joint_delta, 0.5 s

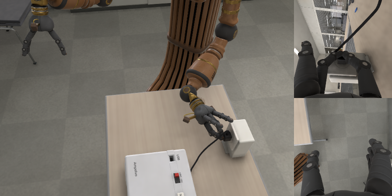R joints 34 7 89 18 -101 49, 687 -246 990, 36 18 -92, 68 -72 12, 126, tips 0 -75 145, 23 74 147, 0 74 147, -23 74 147. L joints -5 6 75 -94 -64 113, 489 490 816, 44 90 -1, 1 -1 -100, 0, tips 0 6 144, 23 -87 141, 0 -6 146, -23 -91 139. Torso joints 809. Camera 1058 573 1678, -49 -38 -78, -61 79 0

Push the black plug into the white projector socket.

R499499503498498500500 L507500489499485496500t500488494i500498498m500518490r500506503
